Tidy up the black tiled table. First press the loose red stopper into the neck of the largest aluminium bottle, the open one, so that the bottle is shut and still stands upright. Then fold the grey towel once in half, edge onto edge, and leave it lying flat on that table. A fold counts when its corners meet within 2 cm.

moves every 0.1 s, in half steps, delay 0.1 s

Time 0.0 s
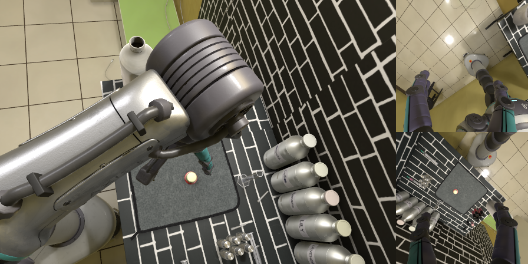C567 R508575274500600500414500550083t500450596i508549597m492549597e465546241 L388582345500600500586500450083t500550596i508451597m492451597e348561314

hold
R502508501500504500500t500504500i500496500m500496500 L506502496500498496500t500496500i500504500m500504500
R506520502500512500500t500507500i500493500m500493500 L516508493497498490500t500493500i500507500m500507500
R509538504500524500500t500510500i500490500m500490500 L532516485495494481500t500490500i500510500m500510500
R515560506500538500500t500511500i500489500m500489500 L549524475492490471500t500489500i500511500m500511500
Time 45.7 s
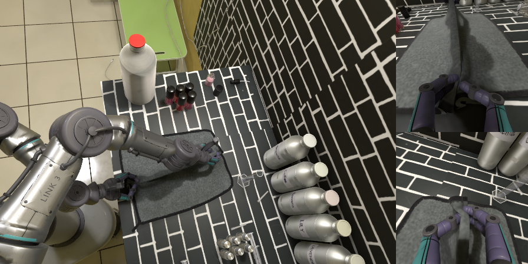C567 R544667299568569524551479417000t500497591i508506594m492508595e469606287 L490678276579556526522515404003t500503588i508490593m492487594e415636298

L500504500504502501500t500517508i500492503m500495503e496506499
L499504502503502503500t500520506i500489503m500492503e496506500
L499502502503502503500t500510503i500497501m500495503
L499504502504504501500t500509502
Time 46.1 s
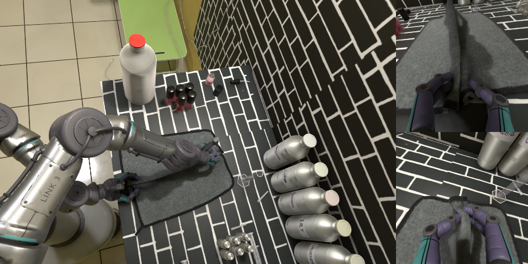C567 R544667299568569524551479417000t500497591i508506594m492508595e469606287 L490678276579556527520518404024t500517595i508481597m492482596e415637298

L500504500506504502500t500502501i500503499m500501500
L500506500506504502500t500495499i500506498m500506498
L500506500507506503500t500481492i500516495m500517494e497506497
L499506502509506504500t500471481i500525488m500527487
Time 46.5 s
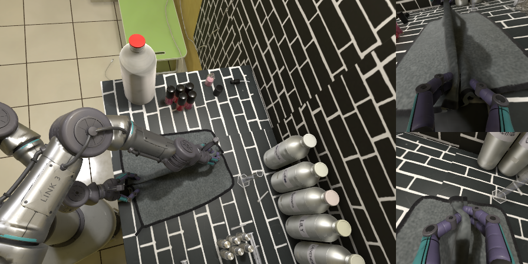C567 R544667299568569524551479417000t500497591i508506594m492508595e469606287 L490678276579555526518520404023t500516596i508483597m492481597e416636298

L499504502509506504500t500469473i500528483m500531482e496506499
Lt500474477i500524485m500529483
L500502500504502501500
hold
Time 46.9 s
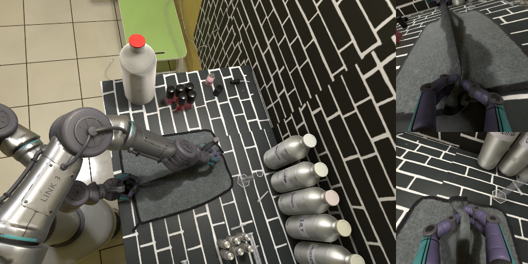C567 R544667299568569524551479417000t500497591i508506594m492508595e469606287 L490678276579556526513526404004t500505591i508491594m492489594e415638297

Lm500527484
hold
Li500524485
hold
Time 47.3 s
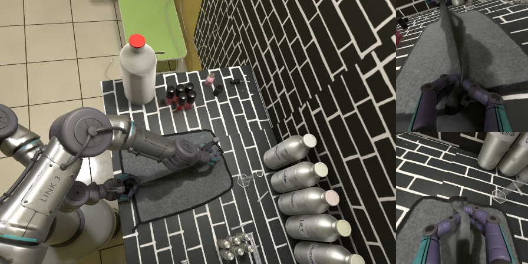C567 R544667299568569524551479417000t500497591i508506594m492508595e469606287 L490678276579555527513527405003t500505591i508491594m492489594e415637297

hold
hold
Lt500476480i500523487m500525486
R501498498 Lt500477481i500522488m500525487
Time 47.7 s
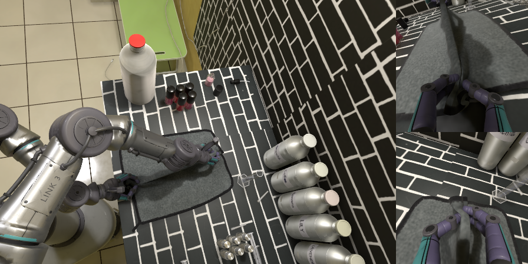C567 R544667299568569524551479417000t500497591i508506594m492508595e469606287 L490678276579555527513527405003t500505592i508491594m492489594e415637297

R500494500 Lt500482489i500516493m500519492
R498492499 L500502500497500501500t500497499i500504499m500506499
R498492499 L500502500494498500500t500511504i500493502m500495502
R500492500 L499502502490494498500m500496502
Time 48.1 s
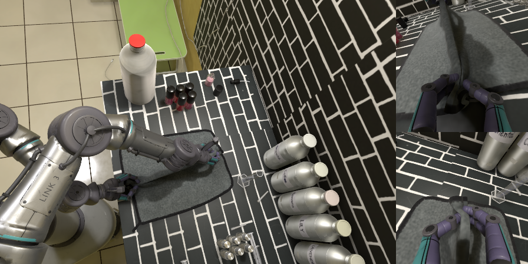C567 R544666299568569524551479417000t500497591i508506594m492508595e469605287 L490678276579556526513526404006t500507593i508491595m492489595e415637297

R500492500 L499502502491492496500t500514504i500489502m500492502
R498492499 L499504502493494497500i500496501m500495501
R498492499 L500504500492496499500t500514502i500495501m500492501
R498494499 L500504500494496500500t500512502i500501500m500495501
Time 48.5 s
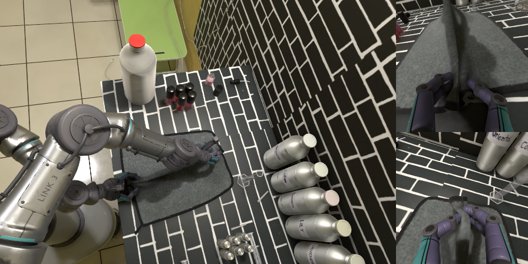C567 R543665299568569524551479417000t500497591i508506594m492508595e468604287 L490678276579555527518521404019t500513595i508483597m492484597e414638297

R500496500 L500504500494496500500t500516501i500497500m500492500
R500496500 L500504500494496500500t500519500i500494500m500490500
Lt500521499i500492500m500488499
L500506500498498499500t500519499m500490499
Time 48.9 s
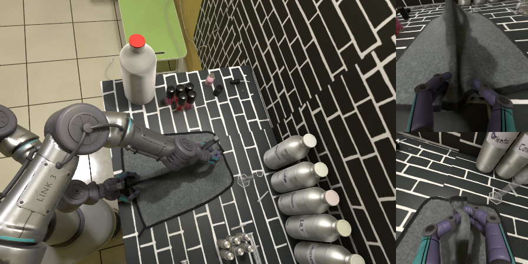C567 R543663299568569524551479417000t500497591i508506594m492508595e468603287 L490677276579556526521515403035t500524596i508479597m492475597e414639297

L500506500t500516499m500493499
Lm500501500
Lt500496501i500506499m500506500
Lt500478496i500517496m500518498
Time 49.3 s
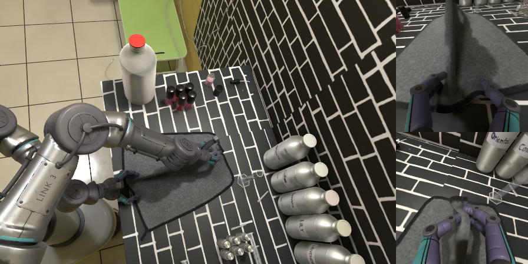C567 R543663299568569524551479417000t500497591i508506594m492508595e468603287 L490677276579556526522514403049t500532595i508474597m492469596e414639297

Lt500463486i500527490m500528493
Lt500462481i500528488m500530490
Lt500477489i500518493m500522493
Lt500492499i500511498m500512498
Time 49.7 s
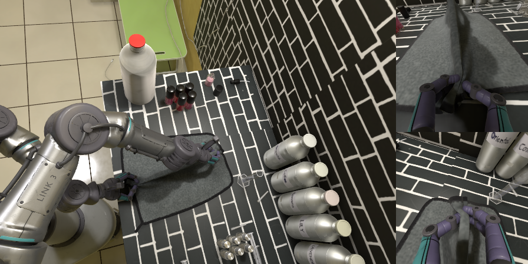C567 R543664299568569524551479417000t500497591i508506594m492508595e468603287 L490678276579556526522515404004t500505589i508492592m492487593e414639297

Lt500497502i500507500m500507500
Lt500501502i500505500m500504500
Lt500500501m500505500
Lt500493497i500510496m500510497
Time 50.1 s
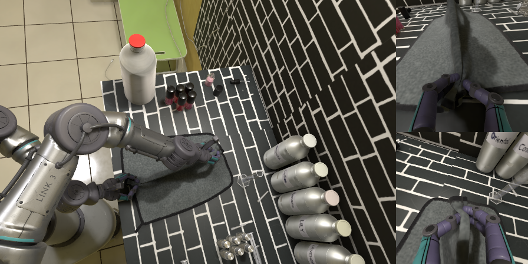C567 R543663299568569524551479417000t500497591i508506594m492508595e468603287 L490678276579556527522515404006t500507593i508492595m492486595e414639297

Lt500481488i500519490m500520492
Lt500473476i500527481m500528484
Lm500528484
R501500498 L500502500t500474476i500527481m500528484
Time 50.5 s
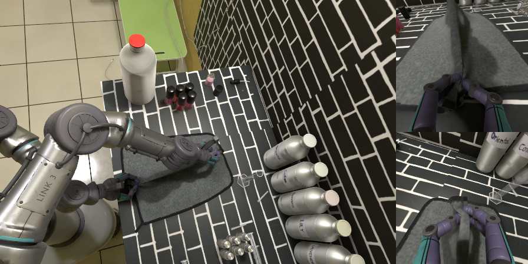C567 R543663299568569524551479417000t500497591i508506594m492508595e468603287 L490678276579556527522515404003t500505592i508493595m492488595e414639297

R501498496 L500496500
R501494496 L500486500500504500500
R501490492 L498472499498506499500t500474476
R500488489 L496460500i500528480m500527483
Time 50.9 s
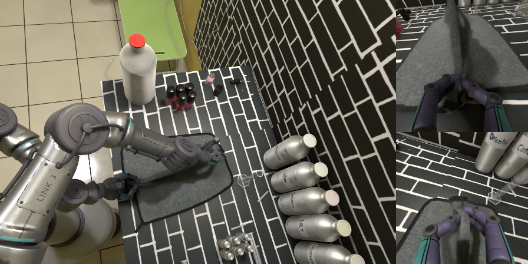C567 R543663298568569524551479417000t500497591i508506594m492508595e468602287 L490676276579556525520515403002t500505592i508493595m492489595e414638298

R503484488 L496454499498504499500t500474475
R504480484502502501500 L496450494498506499500e499484519
R504470480501504503500 L497444492498508499500e501482518
R503460475501506503500 L498438488500508500500e507476516
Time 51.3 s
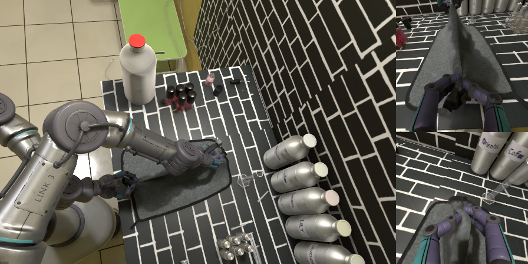C567 R544659295568570523550479416000t500497591i508506594m492508595e468600287 L489665275580556521517513402002t500505592i508493595m492490595e414635303

R504456474501508503500 L499436487500506500500e510474513
R504454474501508503500e510446487 L500436485498506499500e511474509
R504454474501508503500e511444483 L498436484498506499500e510474506
R503458475501508503500e506454485 L499444487498506499500
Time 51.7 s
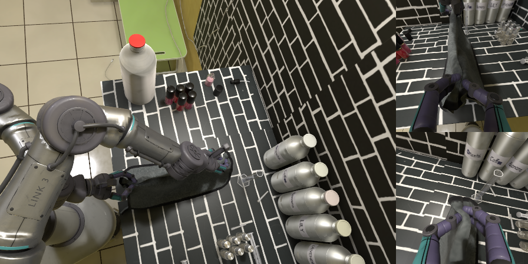C567 R545649289568571520546481413000t500497591i508506594m492508595e469590286 L489652272581556517512512401002t500505592i508493595m492490595e416629305

R502470484501506503500e504470489 L499462491
R502482490 L500478496500502500500
R502492494499502502500 L499488497
hold
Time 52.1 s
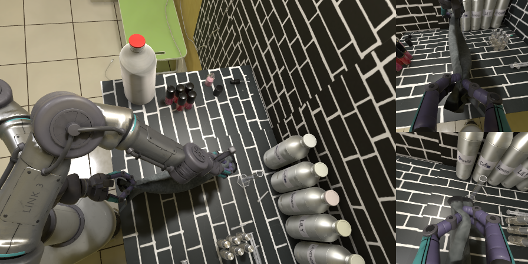C567 R546644286567572518543482412000t500497591i508506594m492508595e470583283 L489644271582556515510512401002t500505592i508494595m492490595e418626306

hold
hold
hold
hold
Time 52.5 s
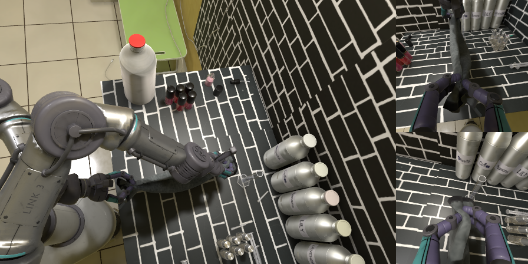C567 R546644286567572518543482411000t500497591i508506594m492508595e471582283 L489644271582556515510512401002t500505592i508494595m492490595e418625306

hold
hold
hold
hold
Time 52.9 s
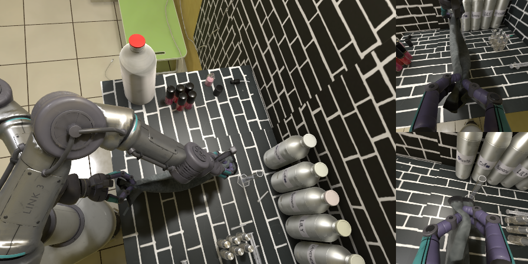C567 R546644286567572518543482411000t500497591i508506594m492508595e471582283 L489644271582556515510512401002t500505592i508494595m492490595e418625306

hold
hold
R498498499
hold
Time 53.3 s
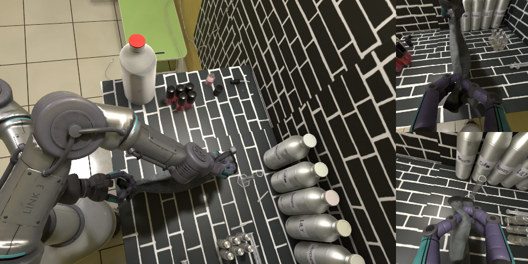C567 R546644286567572518543482411000t500497591i508506594m492508595e471582283 L489644271582556515510512401002t500505592i508494595m492490595e418625306

hold
hold
R500500500
hold
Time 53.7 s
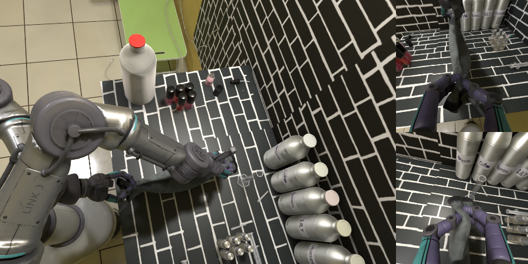C567 R546644286567572518543482411000t500497591i508506594m492508595e470582283 L489644271582556515510512401002t500505592i508494595m492490595e418625306

hold
hold
hold
hold
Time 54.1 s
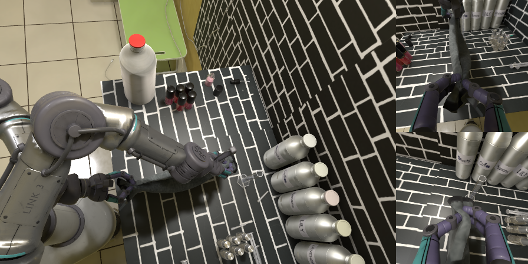C567 R546644286567572518543482411000t500497591i508506594m492508595e470582283 L489644271582556515510512401002t500505592i508494595m492490595e418625306

hold
hold
R498504506 L497504507497500501500
R495510513 L496510516496498500500
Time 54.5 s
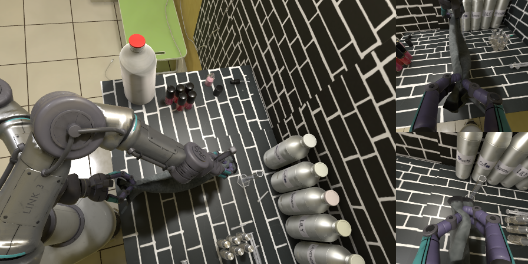C567 R546644286567572518543482411000t500497591i508506594m492508595e470582283 L489644271582556515510512401002t500505592i508494595m492490595e418625306

R491518527500498500500 L492518525493494501500
R489526537 L488526534493490501500
R488532540 L488532540491490501500
R486536544500498500500 L489536543488490502500
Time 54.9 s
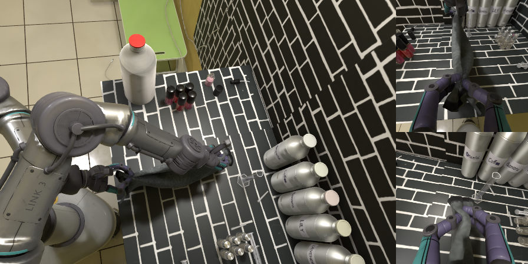C567 R544649292567572518543482412000t500497591i508506594m492508595e470585284 L487649277580557516515506401002t500505592i508494595m492490595e414628309

R488540545 L488540545490488503500
R489544543 L488544545492488499500
R490546541 L489546543490490498500
R490546541 L490546541490490498500
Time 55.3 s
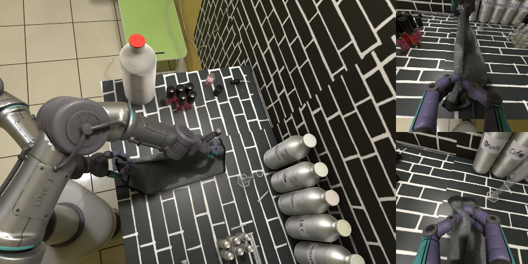C567 R541658302567572519544482412000t500497591i508506594m492508595e470591286 L485658287579559518523499403002t500505592i508494595m492490595e408632313

R491544539 L491546539490490498500
R492542536 L490542535492490499500e472526500
R494538532 L492538531493490497500e477524497
R492534529 L493536527493490497500e481518499
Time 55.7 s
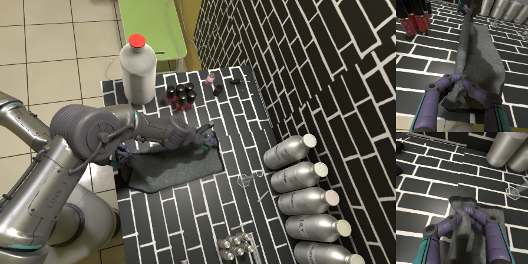C567 R539668310567572519544482412000t500497591i508506594m492508595e473598285 L483668295578559520530492405001t500505592i508494595m492490595e402637314

R494532526 L494534526494492500500e486514498
R495530524 L495528524494492500500
R496522516 L495520517496494499500
R498512510 L496512509498496499500
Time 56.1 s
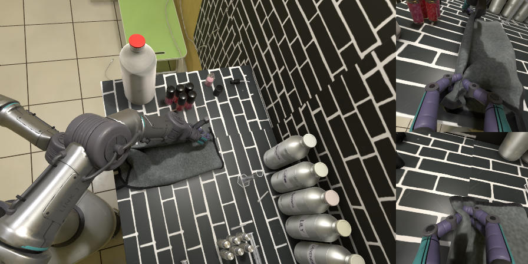C567 R538674316567572519544482412000t500497591i508506594m492508595e477604284 L482675300578559522536487408001t500505592i508494595m492490595e399640314

R498506506 L499508504498498499500
hold
R500500500
hold
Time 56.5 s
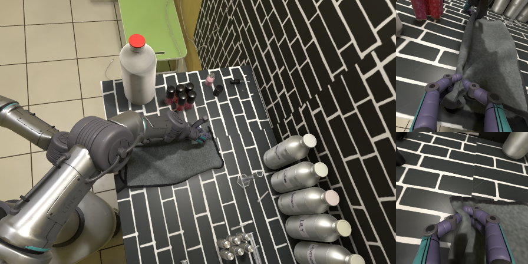C567 R538676317567572519544482412000t500497591i508506594m492508595e478606283 L481676301578559522537486408001t500505592i508494595m492490595e398641314

hold
L496498505506504502500t500474476i500526481
L493496508509508504500t500483488i500516491m500516492
L490496509512510503500t500507502i500491501m500494501
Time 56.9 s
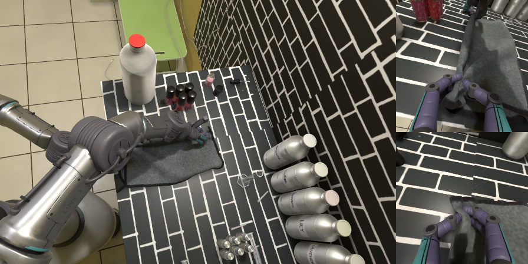C567 R538676317567572519544482412000t500497591i508506594m492508595e478607283 L481676302578559522535489407001t500505592i508494595m492490595e398641314

L490496509512510503500t500528504i500473502m500477502
L491496507511508504500t500533503i500469501m500473501
L493496508511508504500t500530501i500473500m500476500
L492496510t500513499i500487499m500489499
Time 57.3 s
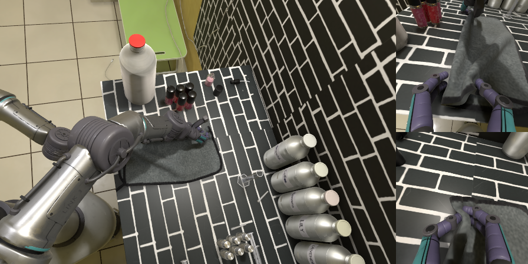C567 R538676317567572519544482412000t500497591i508506594m492508595e478606283 L479675304578559522529498404047t500530597i508471598m492470598e396639317

L491496507t500503499i500497499m500497499
L490494504t500498500m500501500
L489490500
L486482498
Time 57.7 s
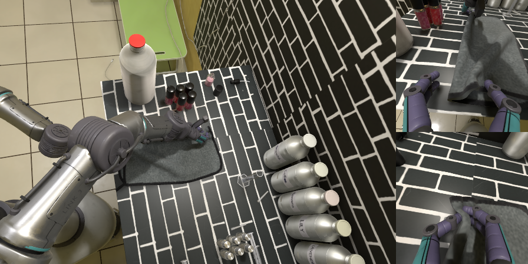C567 R538676317567572519544482412000t500497591i508506594m492508595e478606283 L477674305578559522527500404061t500537596i508464597m492464597e395637319

L482474497
L487466490500502500500
L498460484
L511458478500502504500
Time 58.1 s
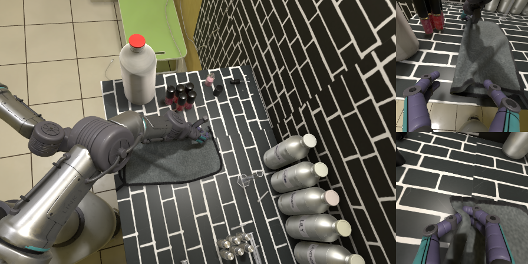C567 R538676317567572519544482412000t500497591i508506594m492508595e478606283 L474668304578559521527500404060t500536596i508465597m492465597e393635322

L519456475500504504500e529482497
L515464478499504504500
L510478487
L505488493
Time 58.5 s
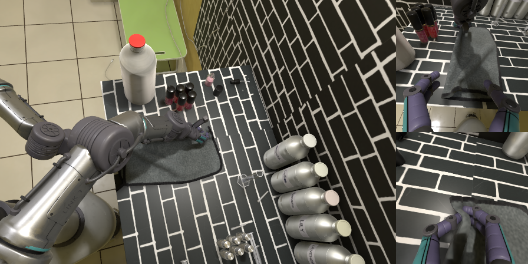C567 R538676317567572519544482412000t500497591i508506594m492508595e478607283 L477660299577561519524500403060t500536596i508465597m492465597e398631322

hold
L501498498
hold
hold
